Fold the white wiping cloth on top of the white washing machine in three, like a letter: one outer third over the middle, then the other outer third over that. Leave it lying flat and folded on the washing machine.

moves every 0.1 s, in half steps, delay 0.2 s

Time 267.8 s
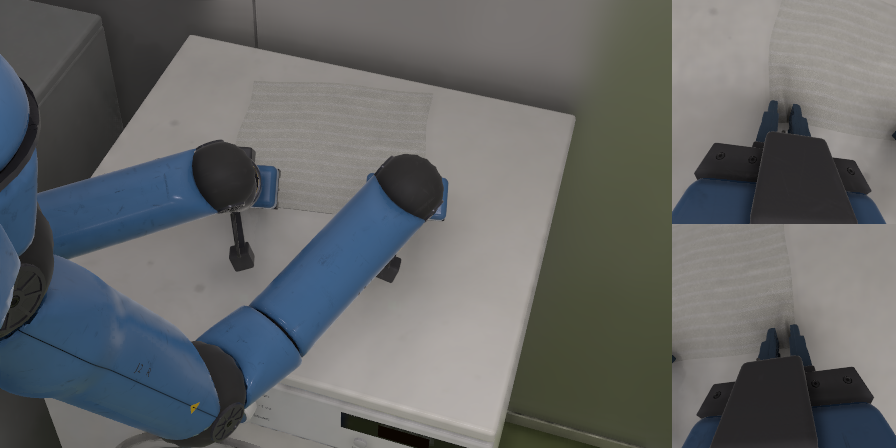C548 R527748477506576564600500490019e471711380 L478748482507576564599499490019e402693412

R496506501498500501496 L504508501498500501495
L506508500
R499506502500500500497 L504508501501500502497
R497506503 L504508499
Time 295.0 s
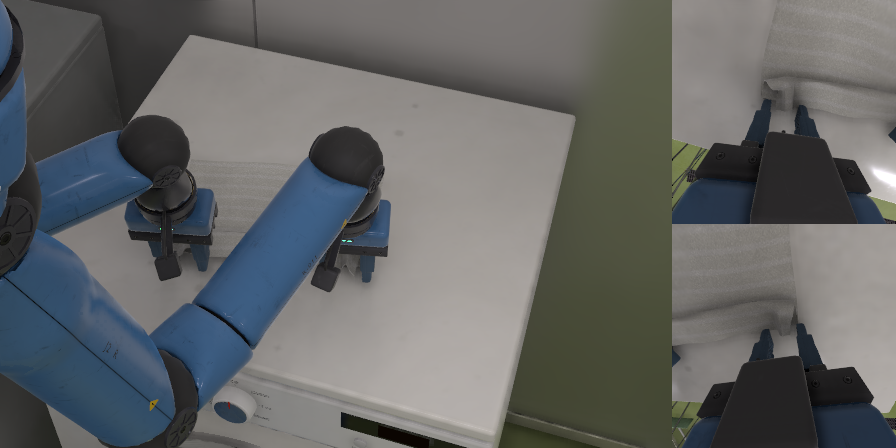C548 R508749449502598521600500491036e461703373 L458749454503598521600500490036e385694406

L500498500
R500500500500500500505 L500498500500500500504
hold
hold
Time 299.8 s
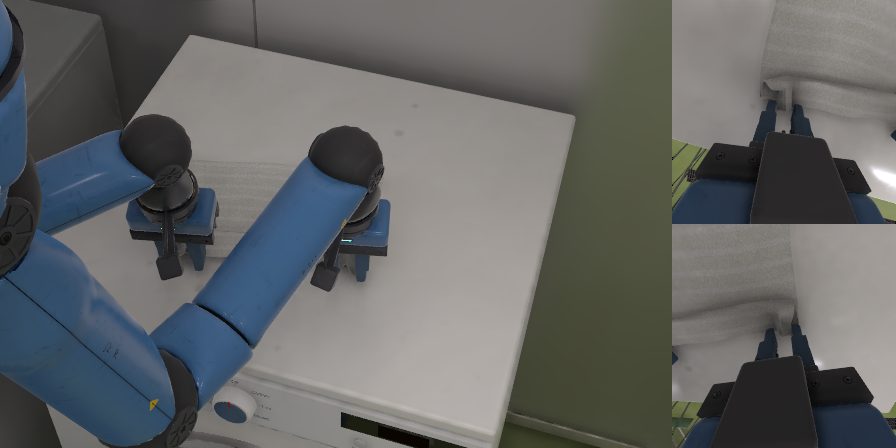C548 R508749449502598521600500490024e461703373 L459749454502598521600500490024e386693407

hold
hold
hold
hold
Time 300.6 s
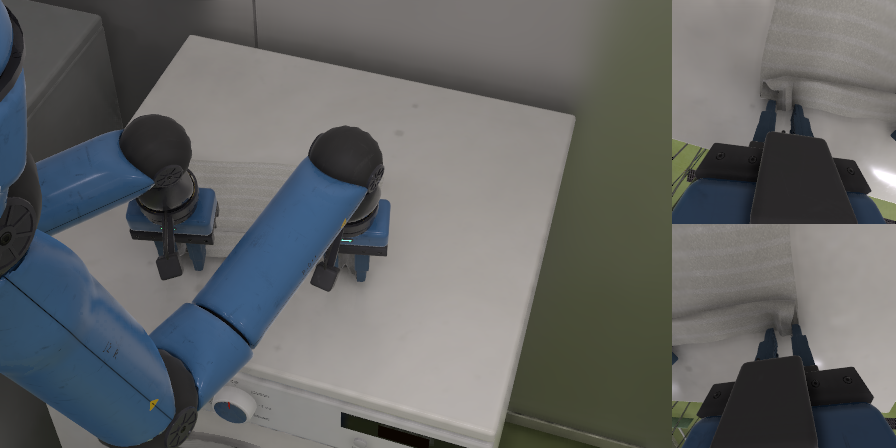C548 R508749449502598521600500491024e461703373 L459749454502598521600500490024e386693407

hold
hold
R500500500500500500494 L500500500500500500490
L500500500500500500490
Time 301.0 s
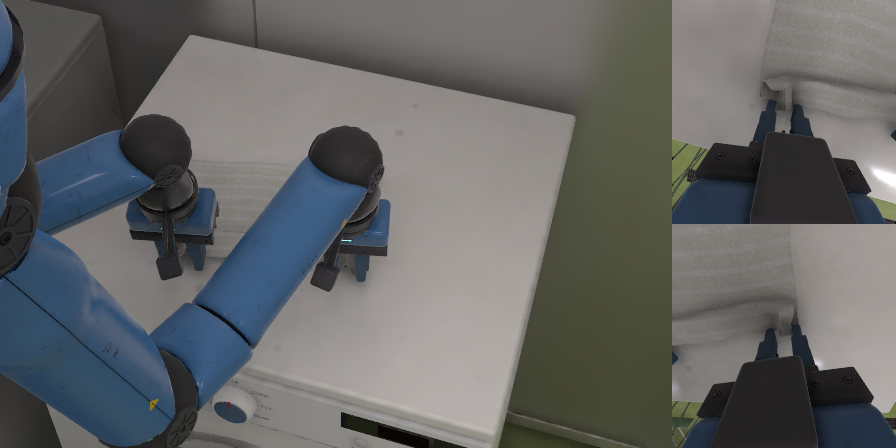C548 R508749449502598521600500491024e461703373 L459749454502598521600500490024e386693407

L500500500500500500490
R498498499500500500504
R498498499500500500515 L500498500500500500497
L500498500500500500504
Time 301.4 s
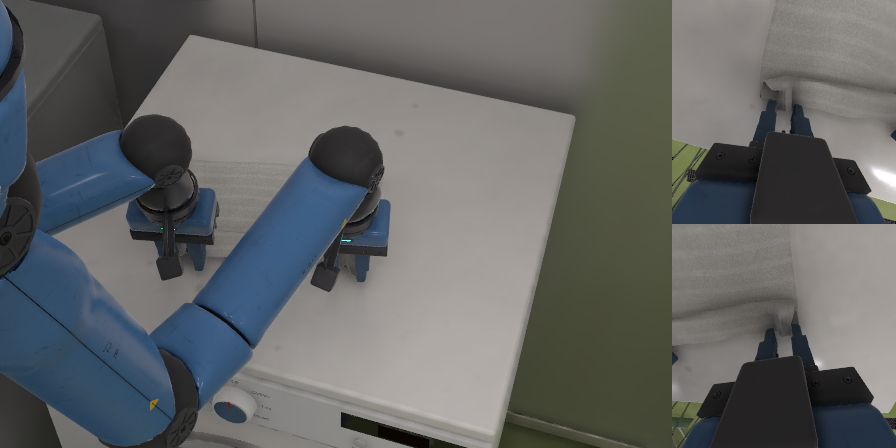C548 R508749449502598521600500490018e461703373 L459749454502598521600500490014e386693407

R500500500500500500494 L500498500500500500497
hold
hold
hold
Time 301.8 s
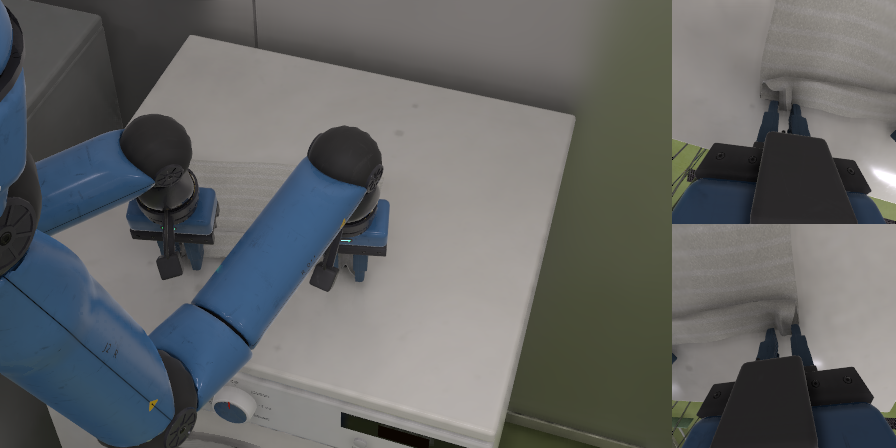C548 R508749449502598521600500490029e461703373 L459749454502598521600500490018e386693407

hold
hold
R499500498500500500495 L500500500500500500496
L502500499
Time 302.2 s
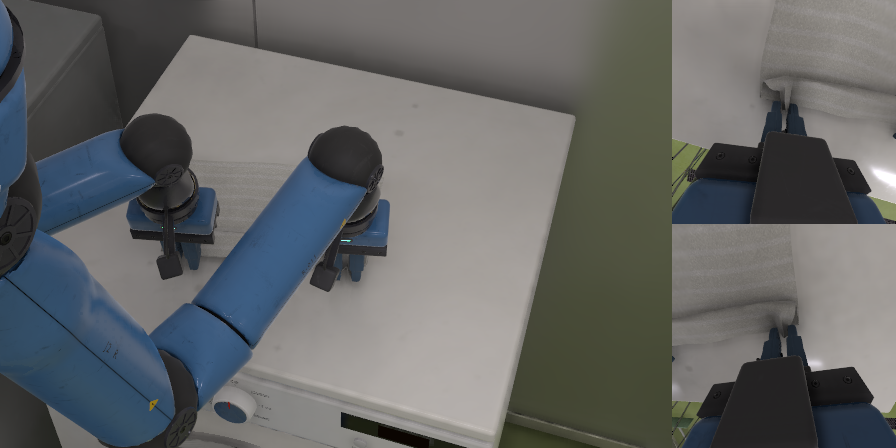C548 R508749449502598521600500490012e461703373 L459749454502598521600500490011e386693407

R500498500500500500505 L502500499500500500504
R498498501
hold
hold
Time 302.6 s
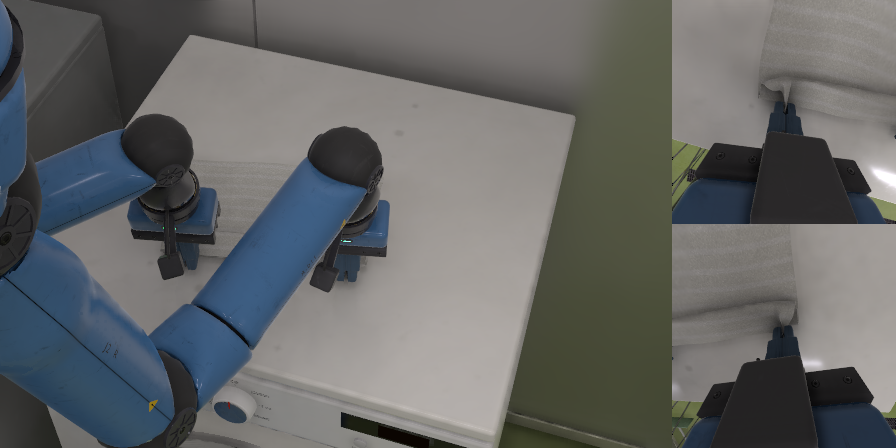C548 R508749449502598521600500491003e461703373 L459749454502598521600500490004e386693407

R500500500500500500495 L500500500500500500495
hold
hold
hold
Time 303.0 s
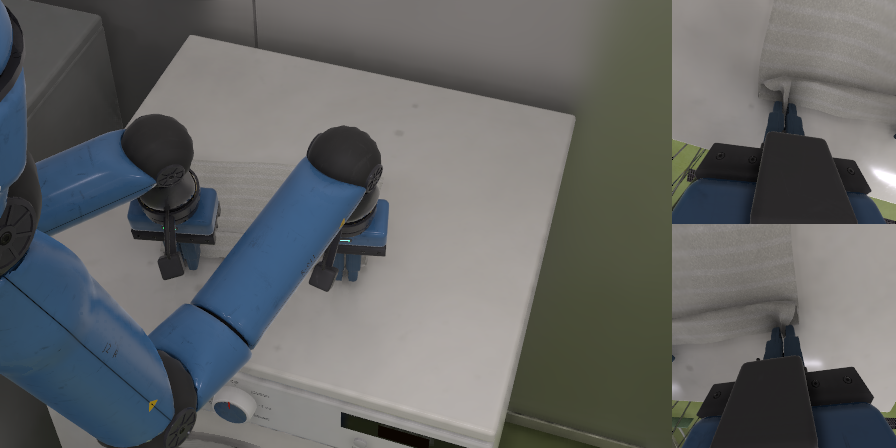C548 R508749449502598521600500490007e461703373 L459749454502598521600500490007e386693407

hold
hold
hold
hold
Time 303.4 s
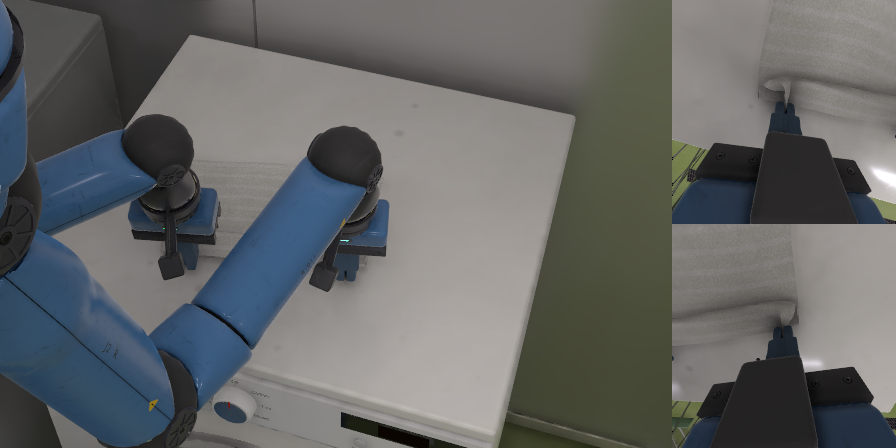C548 R508749449502598521600500491002e461703373 L459749454502598521600500490002e386693407

hold
hold
R499496498 L499496498
R499492496 L501494496
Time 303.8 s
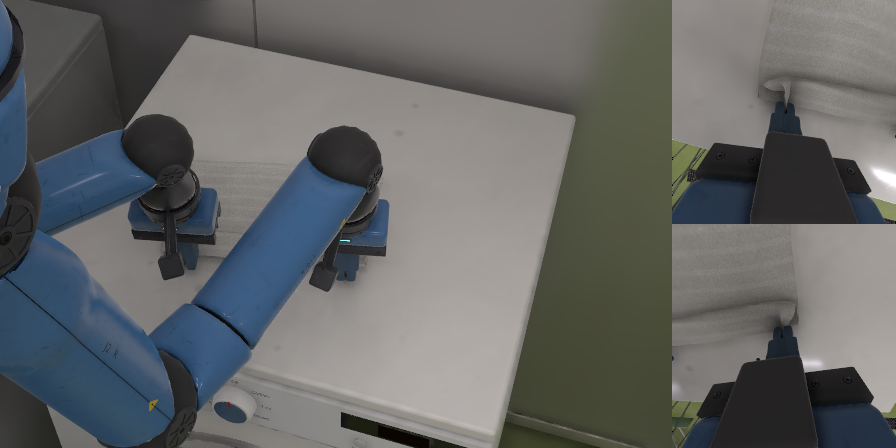C548 R508749449502598521600500491002e461703373 L459749454502598521599500490002e386693407

R498490494 L500492494
R498490492498500501500 L498490494498500501500
R499490488 L500488492
R498492486 L499490490
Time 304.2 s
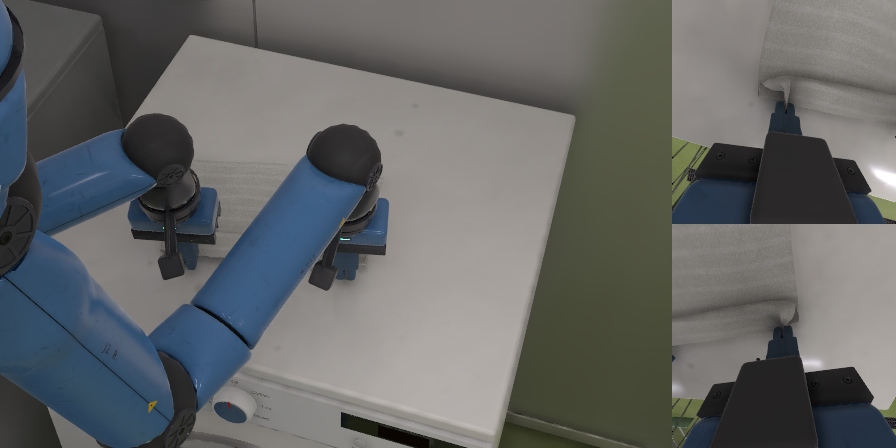C548 R508747448502598521600500491002e460703372 L459748453502598521600500490002e386693406

R498494484498500501500 L498492486498500501500
R499494482 L497494482
R497496476496500501500 L498496478498500501500
R496498472496500501500 L497498474496500501500
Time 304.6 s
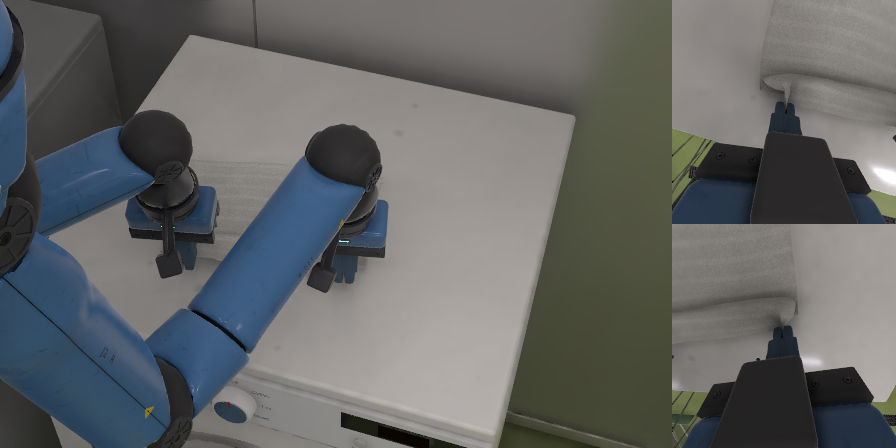C548 R507746445502598519600500491002e460704371 L459746451502598519600500490002e386694406

R497498468496500501500 L498498469496500499500
R497498466496500501500 L497500468496500499500
R497500468496500499500 L497500468496500501500
R497504468 L498502469
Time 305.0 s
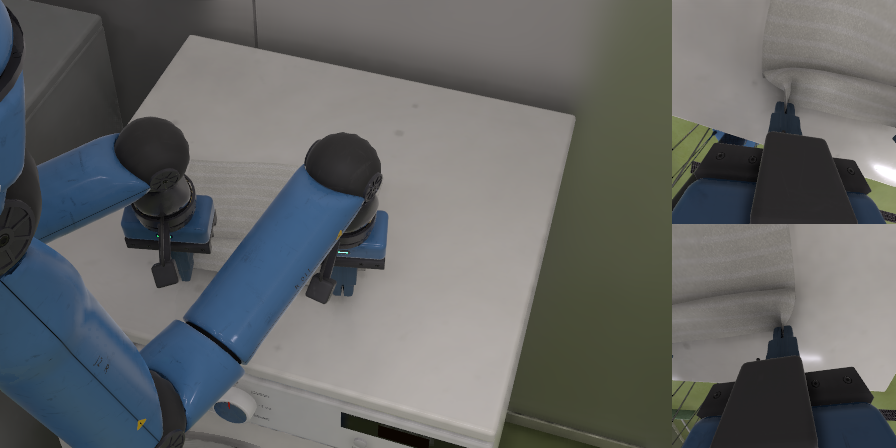C548 R507745438501599517600500491002e458705367 L459746445502599517599500490002e384695403

R498506469498500501500 L499504473498500501500
R498508471 L497506474
R499508475498500501500 L497508476498500501500
R498510478 L498510478
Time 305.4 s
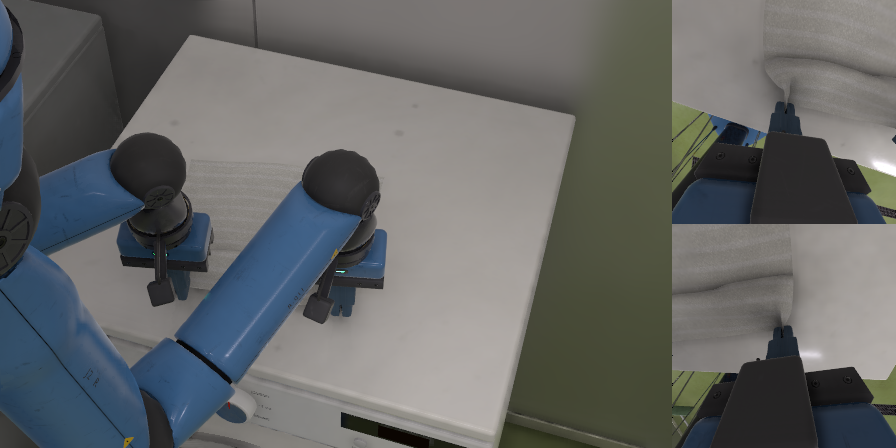C548 R506746431501599515600500491002e455706363 L458746438502599515599500490002e383696401

R497510480 L497512482
R498508484 L498510486
R499504490 L500504492
R499502496 L499500496
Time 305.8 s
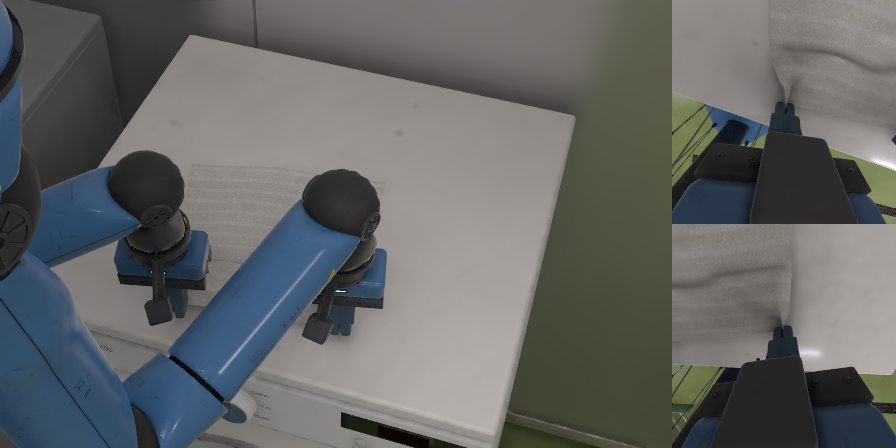C548 R506748427501599514600500491002e453706360 L458748434501599514599500490002e382697399

hold
hold
R500500500496500499500 L500502500496500499500
R500500500494500500500 L500502500494500500500
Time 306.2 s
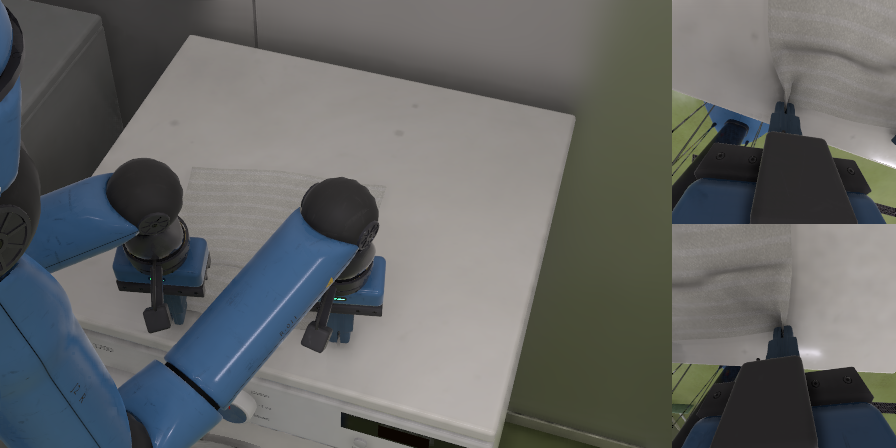C548 R506749426501599514600500491002e453706359 L458749433501599514599500490002e382697399

R501502502490500501500 L499504502490500501500
R501506502486500502500 L499504502486500502500
R501506502484500502500 L501506502484500500500
R501504502484500502500 L501506502484500500500
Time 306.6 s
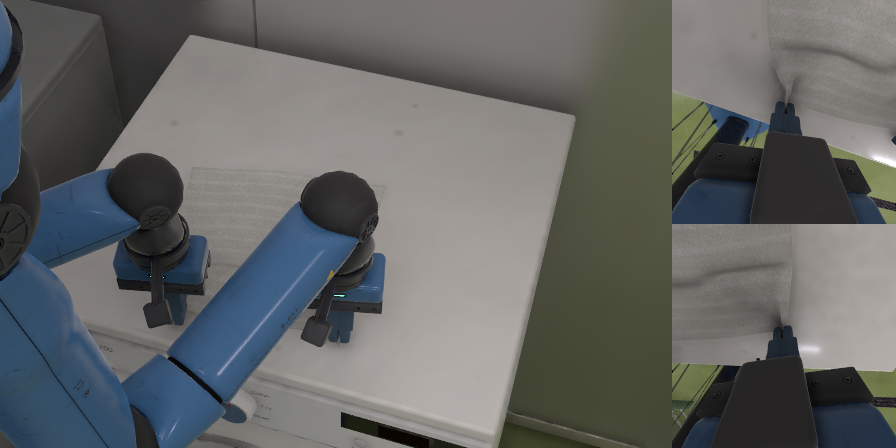C548 R506749426501600509600500491002e454706361 L457750433501600509599500490002e382697400

R501504502488500501500 L498504501488500501500
R499504502492500500515 L498506501492500502514
R500502500496500499507 L498506501496500501507
hold
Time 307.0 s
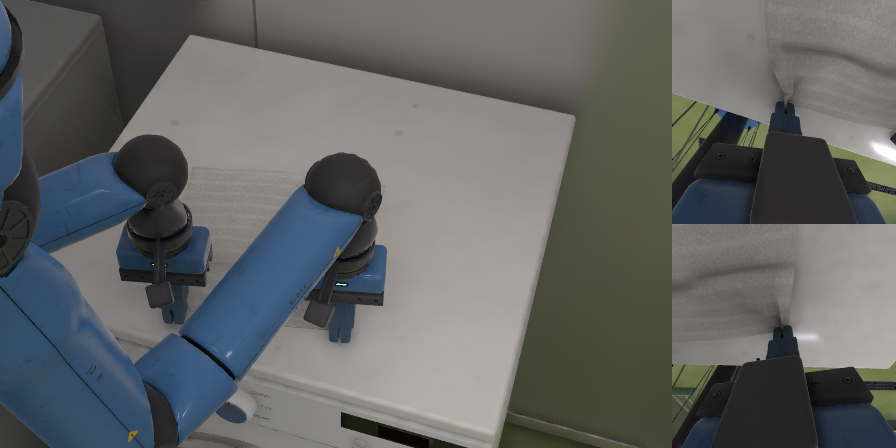C548 R506750426500600498600500491002e457705366 L458750433501600498599499490002e384695403

hold
L499506498
R500502500501500502497
L498506499499500502497
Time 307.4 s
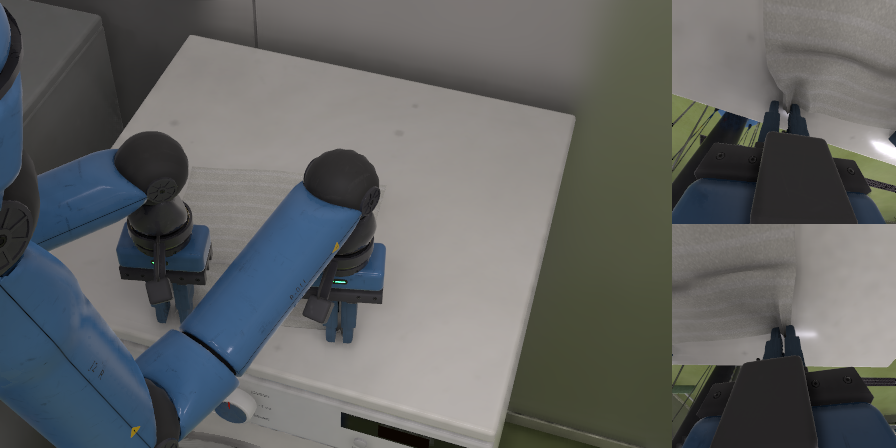C548 R506750426500600496600500491008e457705367 L457750434500600497599499490014e384695404

R500502500500500500506
L498506499498500501506
hold
hold
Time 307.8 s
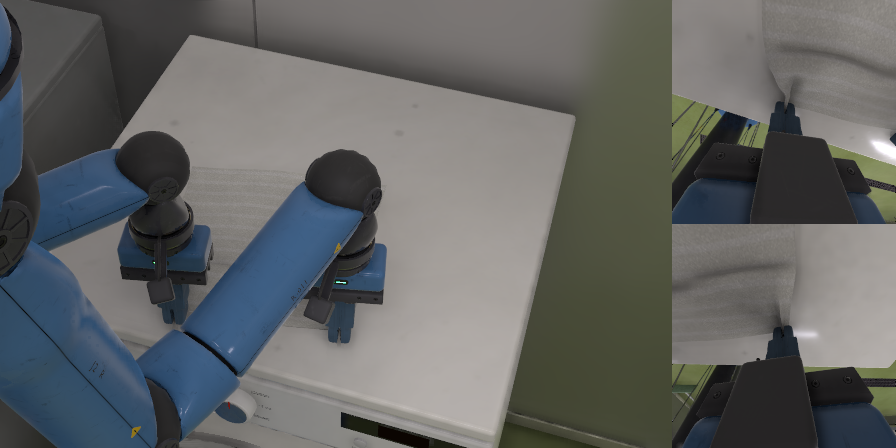C548 R506750426500600497600500491003e457705367 L458750434500600497599500490003e384695404

L498506499501500502500
R502502499500500500505 L498506499501500502504
R504502501 L496504499
R506502500500500500504 L496504499498500501505
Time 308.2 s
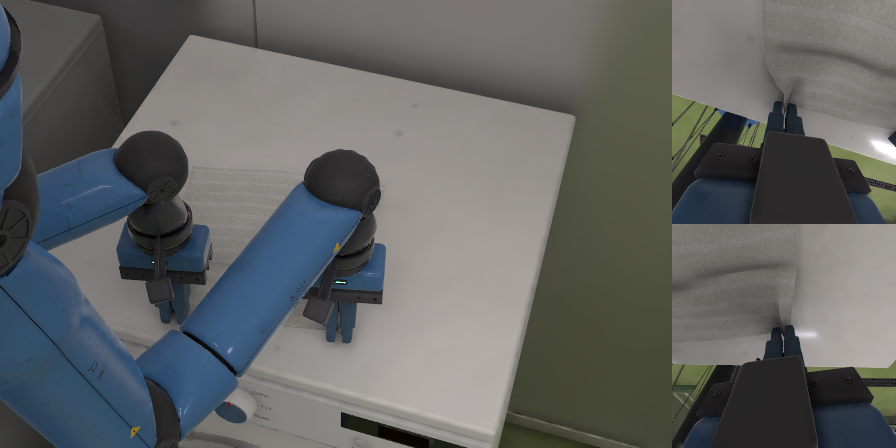C548 R506750426500600497600500491012e457705367 L457750434500600497599499490011e384695404

R506500500 L494504500
R506502498500500500504 L494504500500500500504
R506502498 L492504500
R506502500500500500505 L492506500501500502504
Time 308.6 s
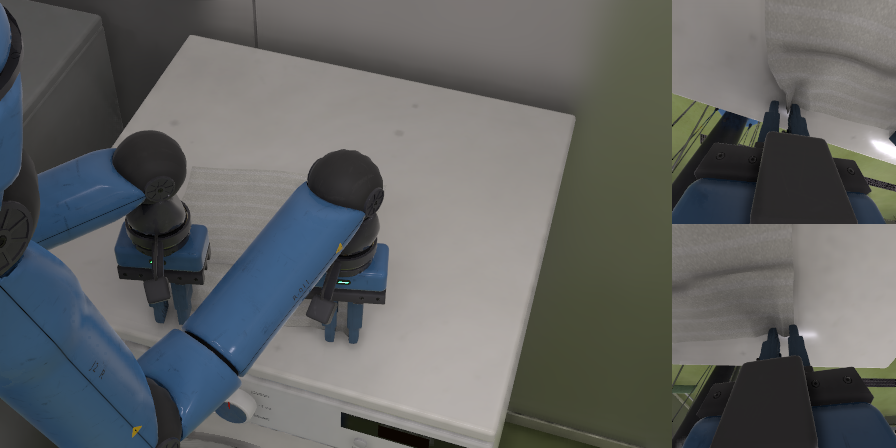C548 R507750426500600497600500491016e458705367 L457750434500600496599499490016e384695404

R506502500
R504502499500500500504 L494504500499500502504
R506502500 L492506500
R506502500498500501505 L492506500500500500505
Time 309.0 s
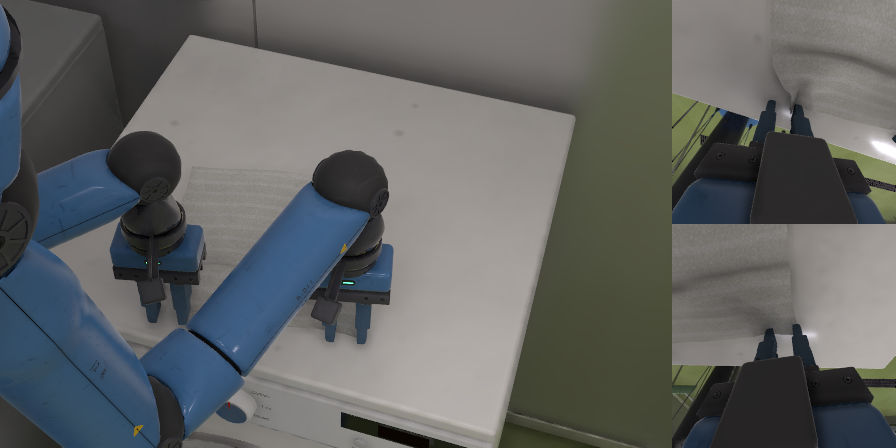C548 R508750426500600497600500491025e458704367 L456750434500600497599499490024e383696403

R506502500 L492506500
R506502498500502500504 L494506502501500502504
R506502498 L492506502
R506502498500500500504 L492506500499500502504
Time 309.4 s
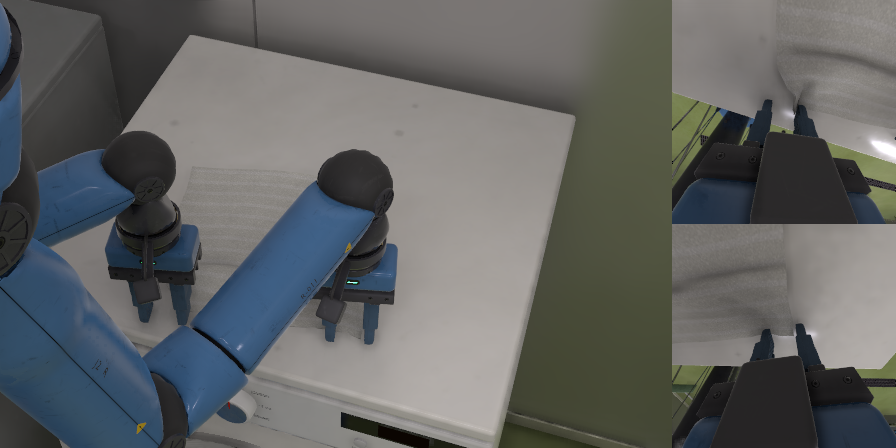C548 R509750426499600496600500491034e459704368 L454750434501600497599499490034e381697403

R506502500 L492506500
R504502501
L496506501
hold
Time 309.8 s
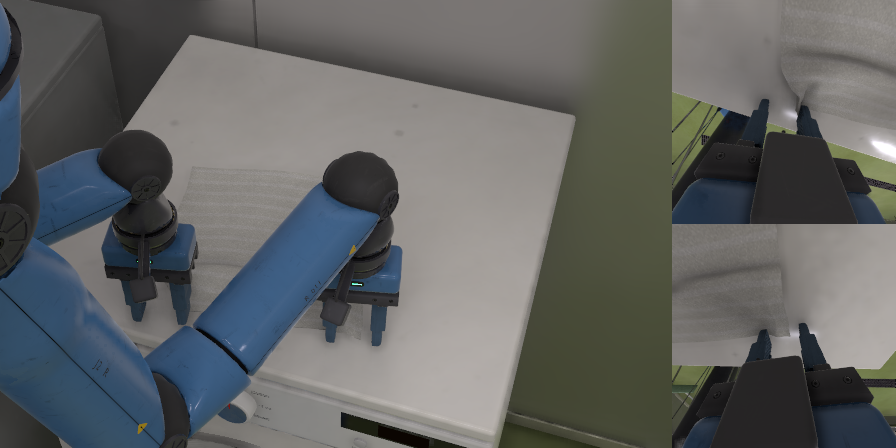C548 R510750426499600497600501490042e459704368 L453750434500600496599499490042e381697403

hold
R502494501 L496498499
R501486502 L496488499
R501482502499496498500 L500478500
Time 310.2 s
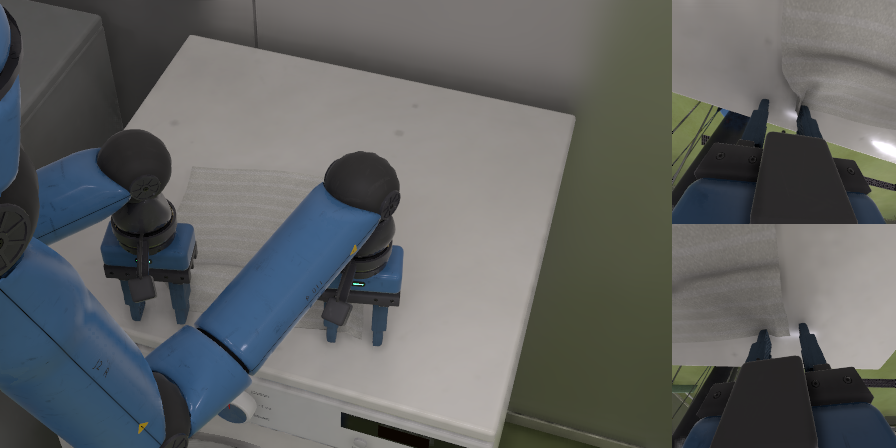C548 R510750426499600497600501490042e460704368 L453750434500600496599499490042e380697403

R500484500499490498478 L502474499500500500480
R498484501500482500500 L502482499
R499486502501478502500 L503494503
R499492504500474500500 L505498509502500499500
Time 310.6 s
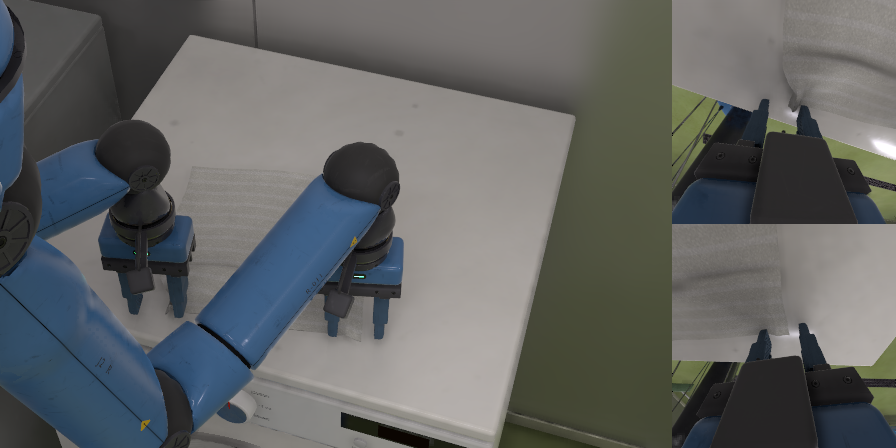C548 R510747426500600496600500494042e460704368 L453747434500600496599500490042e381697403

R499498502500468500500 L508498514
R499498502501466502500 L509494518502500499500
R499498502501466502500 L509492518
R497498503502466499500 L509492518502500499500
